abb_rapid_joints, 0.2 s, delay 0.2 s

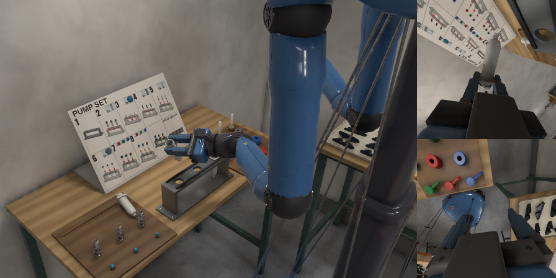R joints 31 -15 122 0 -107 -31, 300 -350 981, 0 0 -100, 0 -100 0, 94. L joints -36 -19 101 -79 -55 -64, 467 161 1019, 91 34 -24, -42 80 -42, 33. Torso joints 845. Base. Camera -261 859 1710, 53 -64 -55, -76 -65 2
T_ROB_R: MoveAbsJ [31.4,-14.8,121.6,0.0,-106.7,-31.4], vmax, fine, tool0;
T_ROB_R: g_MoveTo 94.0;
T_ROB_L: MoveAbsJ [-35.6,-19.0,100.8,-78.8,-55.4,-63.7], vmax, fine, tool0;
T_ROB_L: g_MoveTo 33.2;
Set_torso [845.0];
Set_base [0.0,0.0,0.0];

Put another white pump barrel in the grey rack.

T_ROB_L: MoveAbsJ [-41.0,-21.7,101.1,-86.8,-51.9,-69.0], vmax, fine, tool0;
T_ROB_L: g_MoveTo 25.4;
Set_base [0.0,-0.1,0.0];
